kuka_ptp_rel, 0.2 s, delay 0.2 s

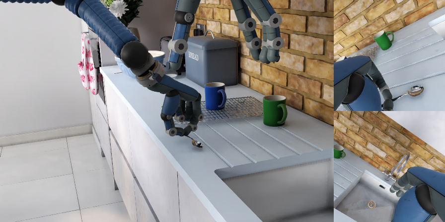R joints 155 2 -2 115 6 -3 -9, 685 -285 357, 0 0 -100, 100 0 0, 154, tips 26 -17 196, 37 167 198, 7 168 200, -22 168 194. L joints 88 29 62 95 43 65 -75, 750 174 27, 0 0 -100, -95 -31 0, 0, tips 30 -61 176, 34 -84 178, 11 -71 109, -18 -67 97. Torso joints 457. Camera 360 -1053 496, 26 92 -29, 96 -28 -6

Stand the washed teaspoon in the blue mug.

R: PTP_REL {A1 0.01, A2 0.00, A3 0.01, A4 -0.05, A5 -0.28, A6 -0.07, A7 0.28}
L: PTP_REL {A1 -0.23, A2 0.37, A3 0.98, A4 0.25, A5 0.04, A6 0.64, A7 -0.69}
